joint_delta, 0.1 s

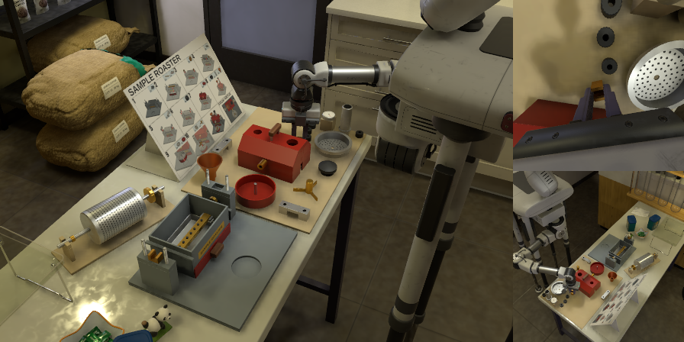R joints 89 90 -91 122 -91 89 95, 605 -191 35, 0 0 -100, -88 -48 0, 19. Torso joints 684. Base. Camera -4 982 947, 43 -66 -62, -84 -55 0

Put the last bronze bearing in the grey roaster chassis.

R500503504500504502500481 B500500500
